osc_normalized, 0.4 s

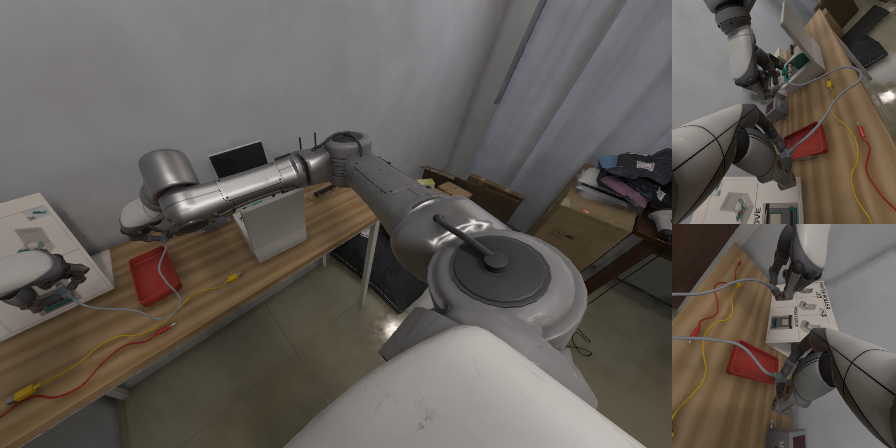R 682 1 1048, 35 -15 -92, 45 89 2, 3, tips 17 37 122, 20 63 123, 7 48 67, -11 47 61. L 646 188 1050, 35 12 -93, -39 92 -3, 2, tips 18 -38 122, 19 -64 123, 7 -48 68, -11 -47 60. Base. Head -42 44. Camera 117 -54 1465, 53 -48 -70, -67 -74 0

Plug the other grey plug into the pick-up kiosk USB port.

[-0.008, 0.097, 0.025, 0.011, 0.007, 0.405, 1.00, 0.000, 0.000, 0.000, 0.000, 0.000, 0.000, 0.000, 0.000, 0.000, 0.000, 0.000, 0.000, -0.037, -0.117, 0.024, -0.002, -0.002, -0.404, 1.00, 0.000, 0.000, 0.000, 0.000, 0.000, 0.000, 0.000, 0.000, 0.000, 0.000, 0.000, 0.000, 0.000, 0.000, 0.000, 0.000, 0.000]
